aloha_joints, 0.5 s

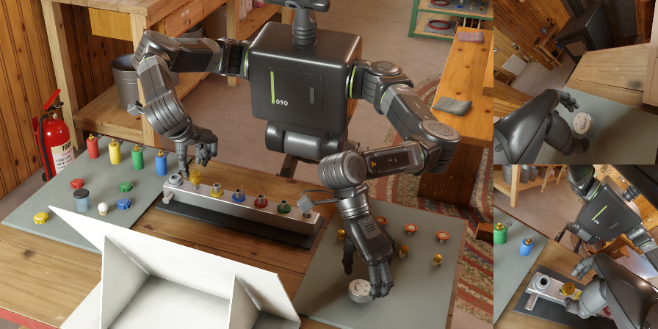R joints 122 14 -113 56 145 -114 -128, 509 -117 113, 0 -1 -100, -99 15 0, 44, tips 15 17 124, 24 77 125, 6 76 125, -10 41 66, -21 39 60. L joints 100 35 -77 68 47 -98 81, 674 328 59, 0 0 -100, -58 -82 0, 62, tips 15 -8 124, 24 -85 126, 7 -85 126, -10 -40 66, -21 -39 59. Torso joints 179. Base. Camera 1540 442 896, -77 -32 -56, -38 92 0
[1.738, 0.607, -1.335, 1.189, 0.826, -1.716, 1.408, 0.64, 0.015, -0.008, 0.124, 0.024, -0.085, 0.126, 0.007, -0.085, 0.126, -0.010, -0.040, 0.066, -0.021, -0.039, 0.059, 2.135, 0.248, -1.973, 0.976, 2.537, -1.988, -2.241, 0.46, 0.015, 0.017, 0.124, 0.024, 0.077, 0.125, 0.006, 0.076, 0.125, -0.010, 0.041, 0.066, -0.021, 0.039, 0.060, 0.179, 0.000, 0.000, 0.000]

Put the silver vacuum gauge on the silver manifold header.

[1.706, 0.607, -1.338, 1.189, 0.812, -1.692, 1.424, 0.65, 0.015, -0.008, 0.124, 0.024, -0.085, 0.126, 0.007, -0.085, 0.126, -0.010, -0.040, 0.066, -0.021, -0.039, 0.059, 2.136, 0.248, -1.973, 0.976, 2.538, -1.988, -2.241, 0.46, 0.015, 0.017, 0.124, 0.024, 0.076, 0.125, 0.006, 0.075, 0.125, -0.010, 0.040, 0.066, -0.021, 0.039, 0.060, 0.179, 0.000, 0.000, 0.000]
